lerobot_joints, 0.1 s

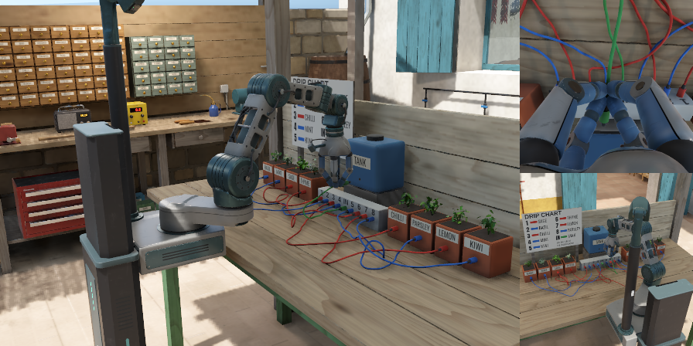R joints 48 -61 26 85 1 67 -36, 597 -28 996, 4 0 -100, 66 75 3, 5, tips 0 -11 159, 13 0 159, 0 13 159, -12 0 159. Torso joints 594. Base. Camera -435 -1427 1466, 45 86 -24, 88 -48 -3
{"j1.pos": 48.2, "j2.pos": -61.1, "j3.pos": 25.5, "j4.pos": 85.4, "j5.pos": 0.6, "j6.pos": 66.8, "j7.pos": -36.0, "grip.pos": 3, "thumb_x.pos": 0.0, "thumb_y.pos": -10.8, "thumb_z.pos": 158.5, "index_x.pos": 13.1, "index_y.pos": 0.0, "index_z.pos": 158.6, "middle_x.pos": 0.0, "middle_y.pos": 12.9, "middle_z.pos": 158.7, "ring_x.pos": -12.3, "ring_y.pos": 0.0, "ring_z.pos": 158.9, "t1.pos": 593.6, "forward.pos": 0.0, "left.pos": 0.0, "turn_left.pos": 0.0}

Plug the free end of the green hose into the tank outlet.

{"j1.pos": 42.4, "j2.pos": -56.6, "j3.pos": 31.0, "j4.pos": 78.6, "j5.pos": 1.2, "j6.pos": 67.4, "j7.pos": -33.0, "grip.pos": 0, "thumb_x.pos": 0.0, "thumb_y.pos": -4.8, "thumb_z.pos": 155.5, "index_x.pos": 4.7, "index_y.pos": 0.0, "index_z.pos": 154.4, "middle_x.pos": 0.0, "middle_y.pos": 3.9, "middle_z.pos": 154.7, "ring_x.pos": -2.6, "ring_y.pos": 0.0, "ring_z.pos": 154.4, "t1.pos": 593.6, "forward.pos": 0.2, "left.pos": 0.0, "turn_left.pos": 0.0}
